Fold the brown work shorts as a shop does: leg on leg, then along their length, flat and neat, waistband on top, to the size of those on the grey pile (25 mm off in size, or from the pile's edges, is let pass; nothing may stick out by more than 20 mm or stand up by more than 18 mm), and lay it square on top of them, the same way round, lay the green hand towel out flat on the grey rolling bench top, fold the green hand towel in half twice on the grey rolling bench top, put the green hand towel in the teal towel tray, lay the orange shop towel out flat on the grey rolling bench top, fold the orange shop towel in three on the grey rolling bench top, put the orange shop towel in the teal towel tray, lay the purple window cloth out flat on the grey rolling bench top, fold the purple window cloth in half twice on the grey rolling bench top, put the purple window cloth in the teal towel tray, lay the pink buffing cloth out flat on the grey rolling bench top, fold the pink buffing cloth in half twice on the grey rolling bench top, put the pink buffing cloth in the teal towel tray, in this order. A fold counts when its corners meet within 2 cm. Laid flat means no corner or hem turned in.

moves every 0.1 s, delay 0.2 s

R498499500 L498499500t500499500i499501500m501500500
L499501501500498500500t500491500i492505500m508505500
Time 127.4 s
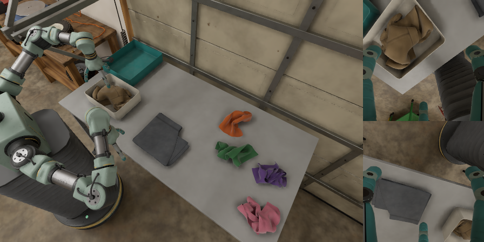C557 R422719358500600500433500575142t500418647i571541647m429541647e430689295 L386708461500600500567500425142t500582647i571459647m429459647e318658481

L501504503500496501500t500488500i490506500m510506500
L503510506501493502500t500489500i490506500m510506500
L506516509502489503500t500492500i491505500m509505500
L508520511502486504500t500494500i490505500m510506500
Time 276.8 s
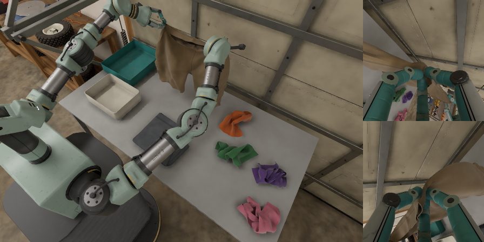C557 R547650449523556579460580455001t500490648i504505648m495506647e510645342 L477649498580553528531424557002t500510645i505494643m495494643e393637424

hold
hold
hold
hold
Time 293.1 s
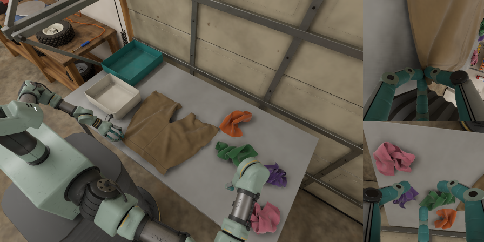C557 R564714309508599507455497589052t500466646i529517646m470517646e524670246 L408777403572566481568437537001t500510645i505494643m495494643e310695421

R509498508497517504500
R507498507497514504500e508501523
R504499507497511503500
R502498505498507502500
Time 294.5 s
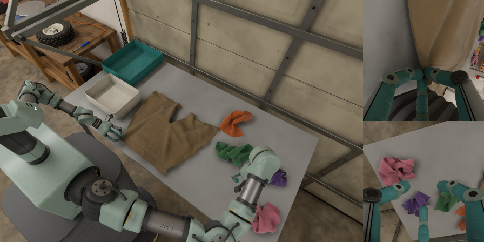C557 R569713313500600500482500598052t500466646i529517646m470517646e528672259 L408777403572566481568437537001t500510645i505494643m495494643e310695421

R498509499e501512502 Le498504502
R498511500e501515502 Le497505502
R498515500e501519502 Le496508502
R498517500e501521503 Le496508502
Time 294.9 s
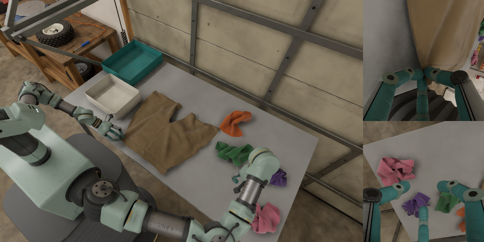C557 R569716313500600500482500598052t500466646i529517646m470517646e528674258 L408777403572566481568437537001t500510645i505494643m495494643e309695421

R499518499e501522502 Le495508502
R498521499e501524502 Le495509502
R499523499e501526502 Le495510502
R498524500e501526502 Le495510502
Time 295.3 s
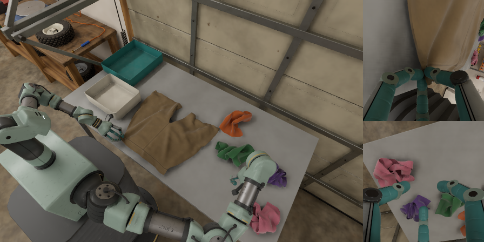C557 R569724313500600500482500598052t500466646i529517646m470517646e528683258 L408777403572566481568437537001t500510645i505494643m495494643e307700422

R499524500e501527502 Le495510502
R498524499e501527502 Le495511501
R499523499e500526502 Le495511501
R498523499e500525502 Le496511501
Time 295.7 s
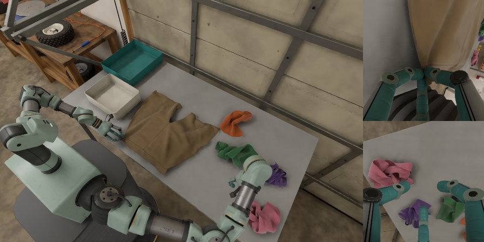C557 R569734313500600500482500598052t500466646i529517646m470517646e528693258 L408777403572567481568437537001t500510645i505494643m495494643e304704422

R499521500e501524502 Le497510501
R499519499e500522502 Le497510500
R499517499e500519502 Le498509500
R499514499e500516502 Le498508500
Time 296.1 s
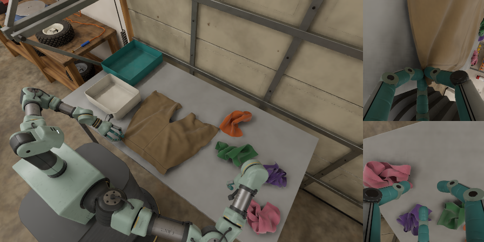C557 R569743313500600500482500598052t500466646i529517646m470517646e528701258 L408777403572567481568437537001t500510645i505494643m495494643e302707422

R498512500 L499501499
R498508500e501511502 Le500506500
R498505500
hold
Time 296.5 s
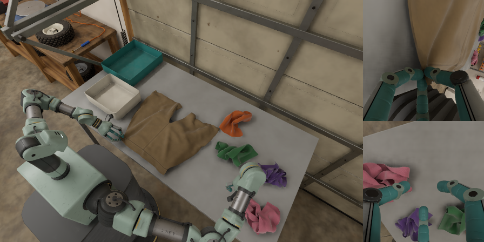C557 R568747313500600500482500598052t500466646i529517646m470517646e528705258 L408777403572567481568437537001t500510645i505494643m495494643e301710421

hold
hold
hold
hold
hold
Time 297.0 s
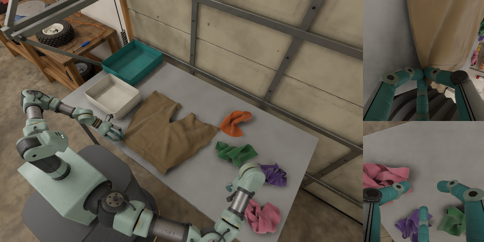C557 R568748313500600500482500598052t500466646i529517646m470517646e528707258 L408777403572566481568437537001t500510645i505494643m495494643e301710421

L500499499 B500500502
R499499499 L501499499 B500500503
L503499498500501500500 B501500505
L503500498 B501500506
L504500498500502500500 B501500507
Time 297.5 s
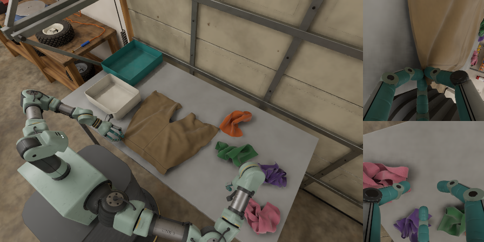C557 R568748315500600500481500598052t500466646i529517646m470517646e528707259 L408777403572566481568437537001t500510645i505494643m495494643e301710421

R499499500 L504499498 B500500508
L505499497500502500500 B501500509
L506499497501502500500 B501500511
L508499497500503500500 B501500512
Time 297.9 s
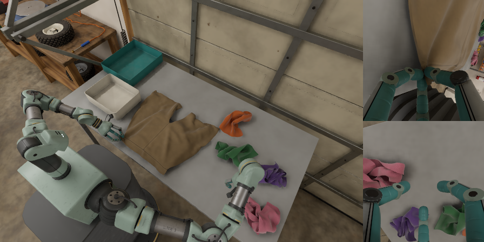C557 R568748319500600500479500598052t500466646i529517646m470517646e530707263 L408777403572567481568437537001t500510645i505494643m495494643e300711420

L509499497500503500500 B501500513
L509499496500503500500 B502500514
L509499496500503500500 B502500515
L509499496500504500500 B502500516
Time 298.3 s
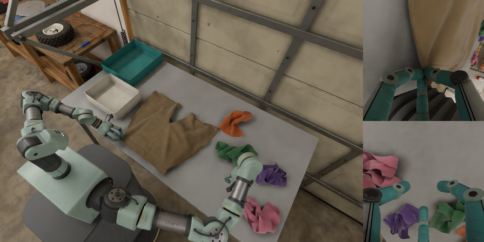C557 R568748326500600500475500597052t500466646i529517646m470517646e532707268 L408777403572567481568437537001t500510645i505494643m495494643e300712420

L510499495500504500500 B501500517
L511499495500504499500 B502500518
L512499494500504499500 B502500519
L513499495500505500500 B502500520
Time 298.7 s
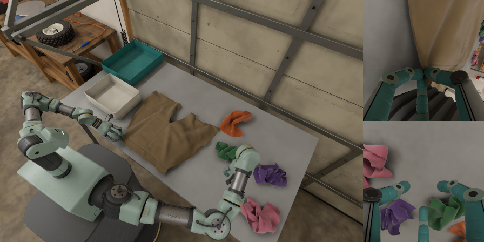C557 R567748335500600500471500596052t500466646i529517646m470517646e534707276 L408777403572567481568437537001t500510645i505494643m495494643e300712419

L514499495500505500500 B502500521
L514499494500505500500 B502500522
L514499494500505500500 B502500522
L514499494500505500500e520499512 B502500523
